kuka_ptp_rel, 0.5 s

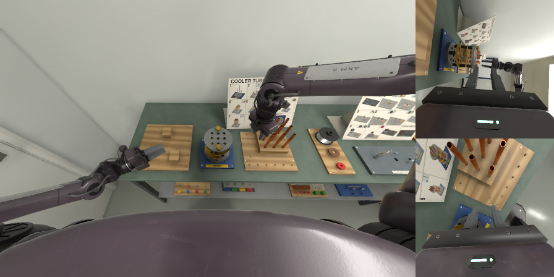R joints 114 37 -129 104 -67 6 33, 492 -229 1051, 8 -14 -99, -87 -50 0, 30. L joints 27 80 -85 107 32 42 -31, 415 198 1051, 48 -88 0, 0 0 100, 28. Torso joints 864. Base. Head 0 56. Camera 126 2 1563, 56 0 -83, 0 -100 0

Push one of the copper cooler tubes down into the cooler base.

R: PTP_REL {A1 -3.71, A2 17.25, A3 5.83, A4 0.89, A5 1.12, A6 -8.95, A7 -53.62}
L: PTP_REL {A1 0.03, A2 0.11, A3 0.02, A4 0.08, A5 0.01, A6 0.02, A7 0.08}
